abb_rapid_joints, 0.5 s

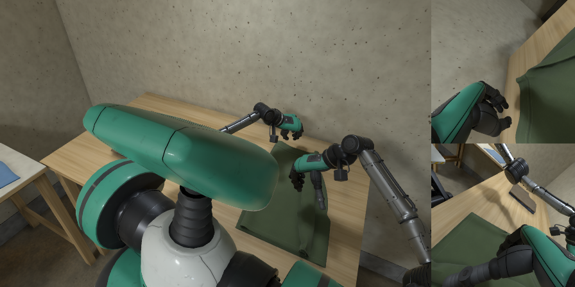R joints 89 40 -67 96 108 -81 -45, 491 -60 133, -1 -2 -100, -16 99 -2, 60, tips 80 -24 98, 21 50 123, 4 51 122, -12 50 118, -26 53 107. L joints 78 18 -48 57 55 -51 -33, 770 97 85, 41 10 -91, -60 78 -18, 15, tips 15 -32 125, 21 -62 126, 4 -61 126, -13 -62 122, -28 -64 109. Torso joints 179. Base. Camera -101 -194 762, 61 48 -63, 61 -79 -1
T_ROB_R: MoveAbsJ [89.0,40.4,-66.9,95.6,107.6,-80.6,-45.2], vmax, fine, tool0;
T_ROB_R: g_MoveTo 59.6;
T_ROB_R: Set_thumb [79.7,-24.3,97.8];
T_ROB_R: Set_index [20.7,49.7,122.6];
T_ROB_R: Set_middle [4.5,50.8,122.0];
T_ROB_R: Set_ring [-12.1,50.2,118.5];
T_ROB_R: Set_little [-25.6,52.9,107.2];
T_ROB_L: MoveAbsJ [78.1,17.8,-48.0,57.0,55.2,-51.3,-33.3], vmax, fine, tool0;
T_ROB_L: g_MoveTo 14.7;
T_ROB_L: Set_thumb [15.0,-31.9,124.6];
T_ROB_L: Set_index [21.0,-61.7,125.6];
T_ROB_L: Set_middle [4.1,-61.4,125.5];
T_ROB_L: Set_ring [-13.0,-62.3,121.9];
T_ROB_L: Set_little [-27.6,-64.2,109.3];
Set_torso [178.6];
Set_base [0.0,0.0,0.0];

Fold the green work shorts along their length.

T_ROB_R: MoveAbsJ [91.9,28.7,-70.0,76.2,102.4,-80.7,-47.7], vmax, fine, tool0;
T_ROB_R: g_MoveTo 50.5;
T_ROB_R: Set_thumb [98.4,-19.5,81.8];
T_ROB_R: Set_index [20.7,49.5,122.5];
T_ROB_R: Set_middle [3.8,51.2,122.0];
T_ROB_R: Set_ring [-12.1,50.0,118.3];
T_ROB_R: Set_little [-25.4,52.3,107.0];
T_ROB_L: MoveAbsJ [77.4,18.0,-47.2,56.0,60.7,-52.7,-41.7], vmax, fine, tool0;
T_ROB_L: g_MoveTo 14.1;
T_ROB_L: Set_thumb [14.5,-32.2,124.2];
T_ROB_L: Set_index [21.0,-61.9,125.7];
T_ROB_L: Set_middle [3.9,-61.2,125.7];
T_ROB_L: Set_ring [-13.0,-62.2,121.9];
Set_torso [179.6];
Set_base [0.1,0.1,0.0];
